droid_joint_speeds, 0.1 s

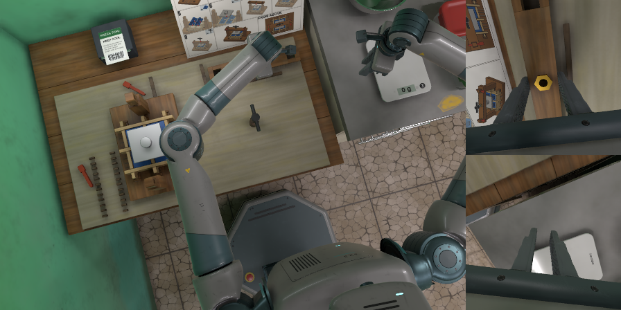R joints 86 54 -75 104 -90 101 -8, 593 -339 165, 0 0 -100, 84 -54 0, 24. L joints 84 5 -92 66 75 -79 -30, 743 -40 45, 20 -1 -98, -98 5 -20, 52. Torso joints 718. Base. Camera 358 157 1199, 9 -3 -100, -29 -96 0

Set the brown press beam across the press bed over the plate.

[0.00, 0.00, 0.00, -0.01, 0.00, 0.00, 0.00, 0.81, 0.07, 0.02, 0.04, 0.05, 0.04, -0.08, 0.05, 0.67, 0.000, 0.000, 0.000, 0.00]
